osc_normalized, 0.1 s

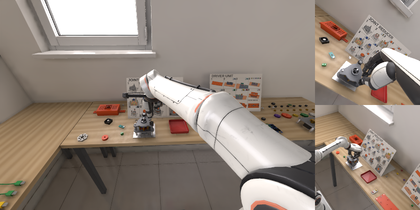R 574 171 149, 1 0 -100, 100 1 1, 15, tips 22 47 176, 34 83 178, 8 83 178, -14 60 80, -31 59 72. Base. Camera 29 153 586, 83 -4 -56, -5 -100 0

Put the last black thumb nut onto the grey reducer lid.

[-0.027, 0.129, -0.002, 0.000, 0.007, 0.007, 1.00, 0.000, 0.000, 0.000, 0.000, 0.000, 0.000, 0.000, 0.000, 0.000, 0.000, 0.000, 0.000, 0.000, 0.000, 0.000, 0.000, 0.000, 0.000]
